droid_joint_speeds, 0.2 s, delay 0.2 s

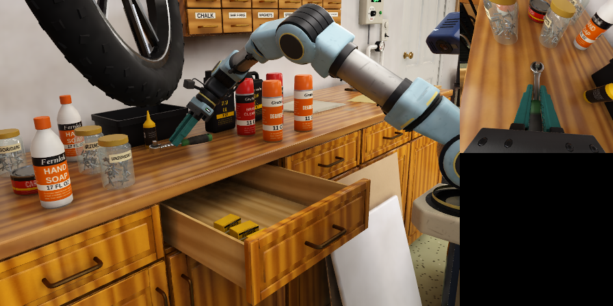R joints 67 50 -37 72 77 68 67, 344 -850 229, 62 -29 -73, -25 -95 17, 15. Torso joints 587. Camera 978 92 516, -64 -71 -29, -73 68 -5

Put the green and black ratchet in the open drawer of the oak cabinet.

[-0.50, -0.64, -0.18, 1.12, 0.19, -0.83, -0.01, 1.00, 0.000]
